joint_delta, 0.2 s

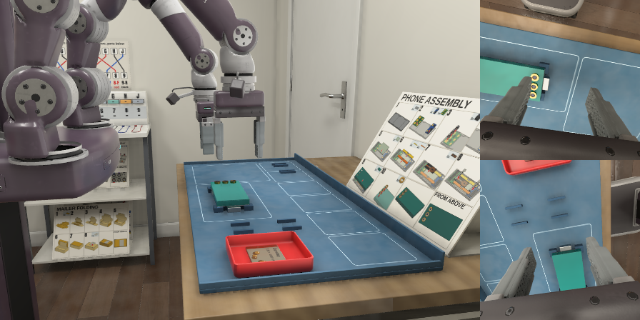R joints -5 8 25 103 0 44 -85, 413 -161 162, 0 0 -100, -100 1 0, 70. L joints -15 5 32 108 0 35 14, 373 103 124, 0 -1 -100, 1 100 -1, 75. Torso joints 660. Base. Camera 274 -927 324, 18 96 -22, 98 -18 -1

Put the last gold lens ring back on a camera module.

R500500500500499500501500 L538461488527492530468508 B500500500
